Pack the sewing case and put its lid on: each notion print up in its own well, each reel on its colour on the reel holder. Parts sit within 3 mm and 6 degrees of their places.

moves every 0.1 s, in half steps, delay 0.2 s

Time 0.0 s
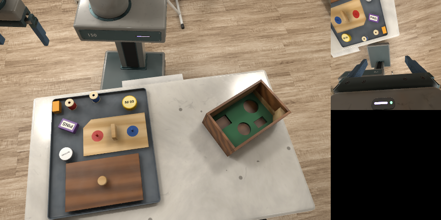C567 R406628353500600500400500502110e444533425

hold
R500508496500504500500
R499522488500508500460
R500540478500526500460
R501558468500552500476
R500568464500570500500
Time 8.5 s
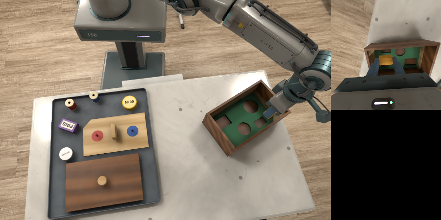C567 R586666318500600501416500445039e516600372

R500558500
R500542500
R500526500
R500512500
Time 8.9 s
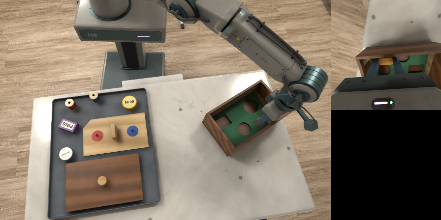C567 R586679318500600501416500445039e517605371

R500506500
hold
hold
hold
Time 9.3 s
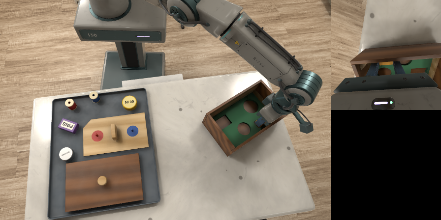C567 R586683318500600501416500445039e517607370

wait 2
R498502500500502500500
R498508500
R500510500
R500512500
R500512500
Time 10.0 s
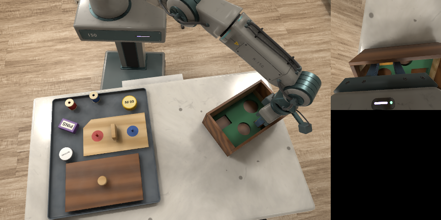C567 R586684318500600501416500446039e517607370

R500512500
hold
hold
R500502500500500500515
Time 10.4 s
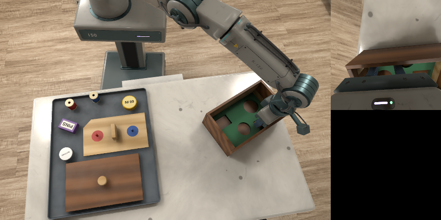C567 R586686318500600501416500446039e518609370

R500502500500500500509
hold
hold
R500496500
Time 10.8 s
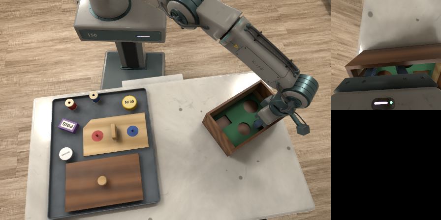C567 R586687318500600501416500446048e518609370

R500480500
R500458500
R500426500
R496408500
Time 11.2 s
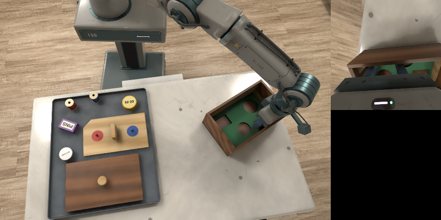C567 R587684318500600501416500446048e518609370

R480416496
R459438492
R427468487500498500500
R401490484500498500512
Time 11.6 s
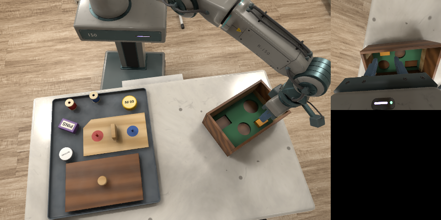C567 R584668317500600500416500446048e515600371

R385502482500496500500
R383504480
R383504480500496500500
R383504480502496500500
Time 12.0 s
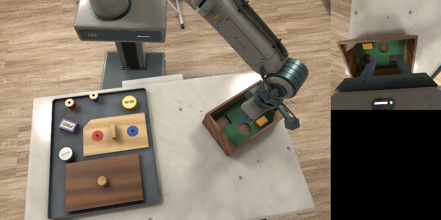C567 R564666314500600500417500444060e502582370

R381502480502496500500
R383502480500496500500
R383504480500496502500
R385504480500494502500
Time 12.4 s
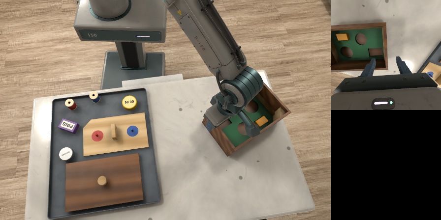C567 R540667310501600501419501442060e488570368

R385506480
R385504482500496500500
R383504482500496500500e432482495
R383504482500496500500
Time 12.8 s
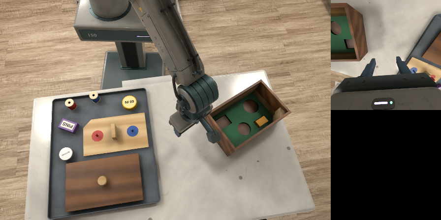C567 R516668306500600500420500439060e475563368

R383504482500496500500
R385502482500494500500
R385502480
R385502480502496502500
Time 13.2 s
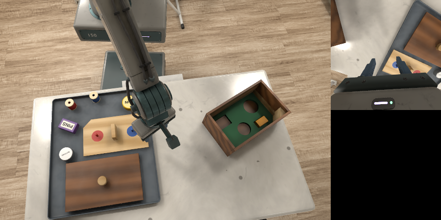C567 R492669302501600500423500437060e461560367

R387502481500496502500
R388504479500496500500
R386504478500496500500
R384504476500496500500
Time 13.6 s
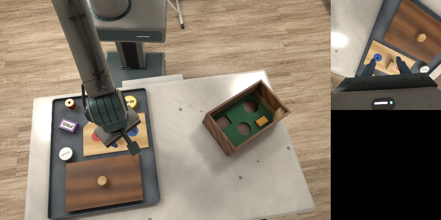C567 R469669298500600500425500434060e450559367

R386504478500496500500
R387506481500496500500
R387506482500496502500
R393506483
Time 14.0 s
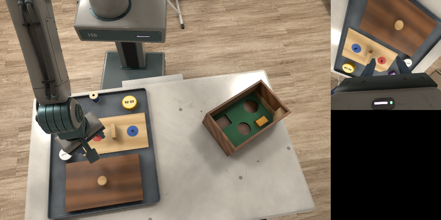C567 R445670293501600501427501432060e438561366

R413516485500498500500
R437526488
R466530495
R488524499
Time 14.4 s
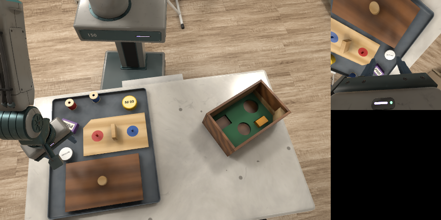C567 R425673290501600501428501431060e428565364

R500516502
hold
hold
hold
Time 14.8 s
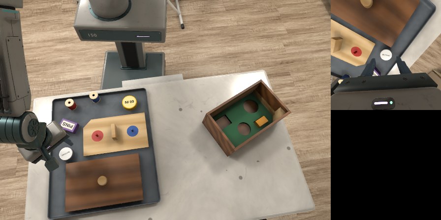C567 R422677290500600501428501431060e425568362

hold
R502516498
R502532498
R502546498
R500546500
R500536500
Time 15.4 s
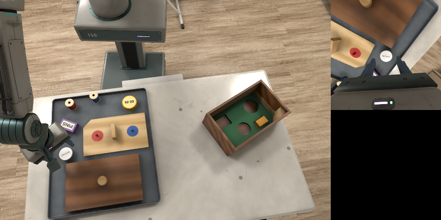C567 R423680289500600500428501431060e425570361

R500524500
hold
hold
R498500500
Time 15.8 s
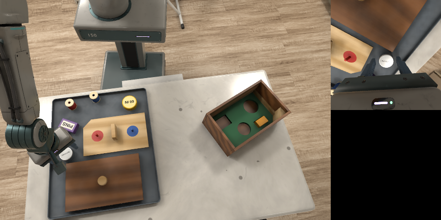C567 R423688289500600501428501431060e425574358

hold
hold
hold
R500500502500500500460
R500500500500500500460
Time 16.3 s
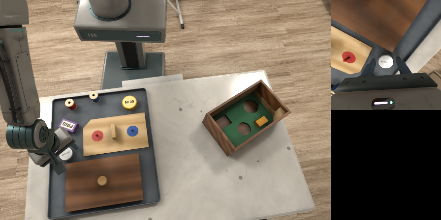C567 R423688289500600500428501431060e425574358

R500500500500500500460
R500500500500500500490
R500490500500500500490
R502472500500500500490
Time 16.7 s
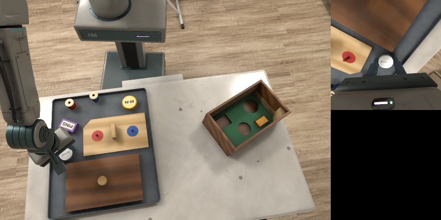C567 R423688289500600500428501431042e425574358

R514454501
R534440505
R561444508
R589462513
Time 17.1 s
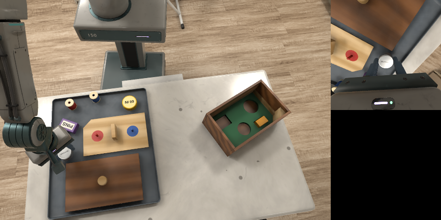C567 R423683289500600500428500431042e426571359

R609480517500498500500
R613484517
R611484517500498500500
R611486515
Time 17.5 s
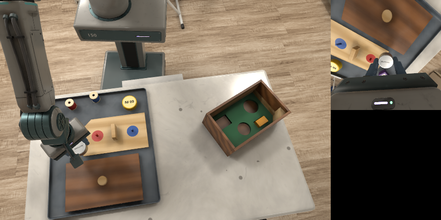C567 R440675292500600500428500430042e434564363

R611488513
R611488515502498500500
R611486517
R611486517500498498500
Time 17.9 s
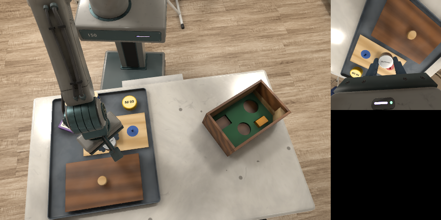C567 R463672295500600500429500430042e446561365

R611486517
R611486519500498500500
R611488519500496500500
R613488519
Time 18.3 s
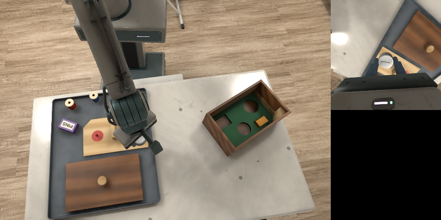C567 R486669299500600501430501429042e457561366

R613486517
R613486518
R611486515500498500500
R609486515
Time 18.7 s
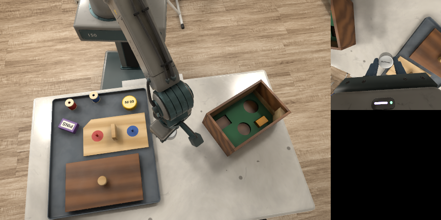C567 R509667302500600501431501428042e468563366

R609486517500498500500
R611486517
R613488517498498500500
R613488516
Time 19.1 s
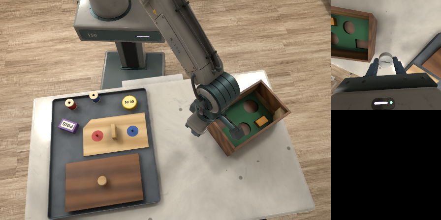C567 R532664306500600501432501427042e480567367

R611488515500498498500
R605488515500498498500
R591494515
R573502513
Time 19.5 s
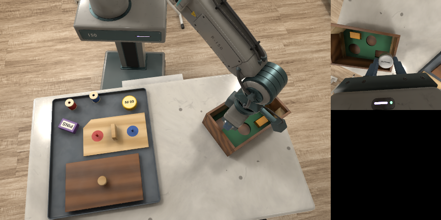C567 R555661309500600500433500426042e494576367

R548512507
R522518502
R504516498
R500510500
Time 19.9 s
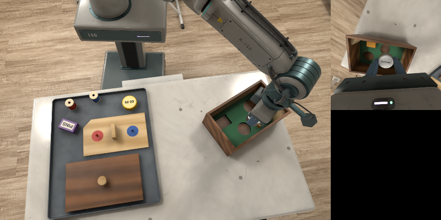C567 R571661312500600500433500426042e504586368

hold
hold
hold
hold
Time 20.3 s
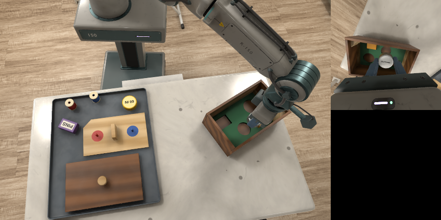C567 R572664312500600500433501426042e505588368

hold
R498514500
R496532502
R496554502
R498566500
R498568498
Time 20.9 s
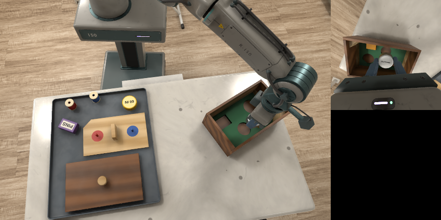C567 R571667312500600500433501426042e505588367

R498558500
R498538500
R500524500
R500512500
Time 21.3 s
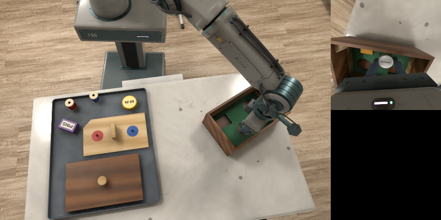C567 R571680312500600500433501426042e506593365

hold
hold
hold
R500502500
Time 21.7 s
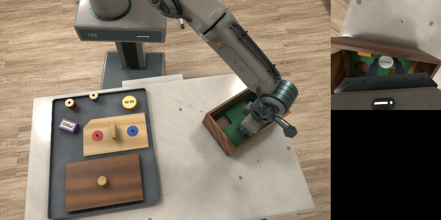C567 R571683312500600500433500426042e507595365

R500504502
R500506502
R500508502
R500512500
R500512500
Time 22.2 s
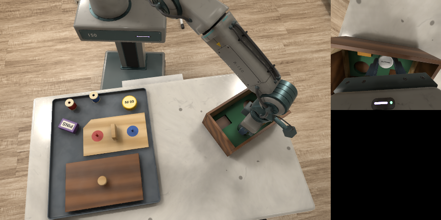C567 R571684312500600500433500426042e507595365

R500512500
R500510500
hold
hold
